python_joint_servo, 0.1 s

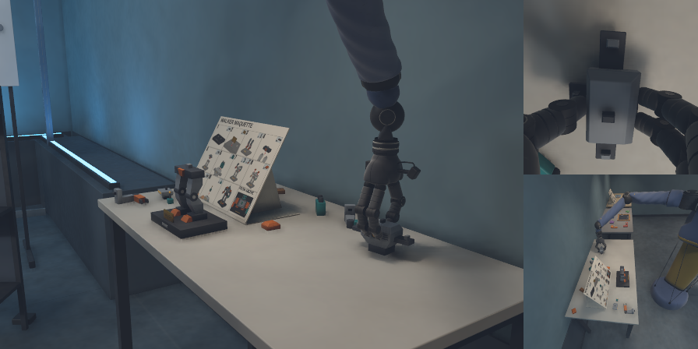R joints 90 75 -123 67 -58 12 -56, 606 -903 64, 0 0 -100, -79 61 0, 48, tips 0 -35 176, 15 35 178, -15 35 178. Torso joints 856. Base. Camera -554 -810 437, 96 16 -21, 17 -99 0
arm.servo_j([1.562, 1.302, -2.155, 1.174, -1.009, 0.207, -0.979])
arm.gripper.move(0.048)
arm.move_thumb(0.000, -0.035, 0.176)
arm.move_index(0.015, 0.035, 0.178)
arm.move_middle(-0.015, 0.035, 0.178)
torso.move(0.856)
base.move(0.000, 0.000, 0.000)

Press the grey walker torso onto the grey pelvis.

arm.servo_j([1.566, 1.305, -2.154, 1.179, -1.013, 0.203, -0.979])
arm.gripper.move(0.033)
arm.move_thumb(0.000, -0.009, 0.167)
arm.move_index(0.015, 0.014, 0.172)
arm.move_middle(-0.015, 0.015, 0.173)
